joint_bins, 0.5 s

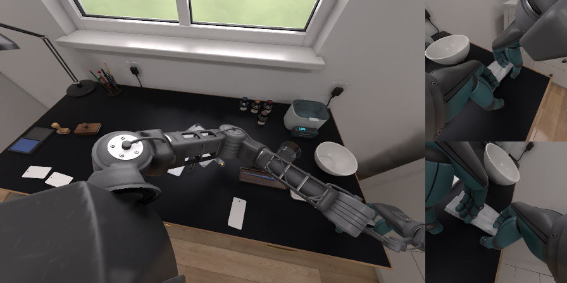R joints 82 18 -90 57 87 -55 -20, 700 -64 19, 4 -19 -98, 56 82 -14, 36, tips 36 20 124, 21 71 125, 4 71 125, -13 72 121. L joints 60 17 -68 90 31 -82 102, 607 -38 26, 7 -43 -90, -87 -46 15, 34, tips 15 -22 124, 21 -72 125, 4 -72 125, -12 -72 121. Torso joints 182. Base. Camera 182 67 583, 17 52 -84, 95 -30 0

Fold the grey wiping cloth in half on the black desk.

124 136 131 139 126 139 130 99 128 128 128 128 128 128 128 128 128 128 128 128 128 128 128 128 128 128 128 91 128 128 128 128 128 128 128 128 128 128 128 128 128 128 128 128
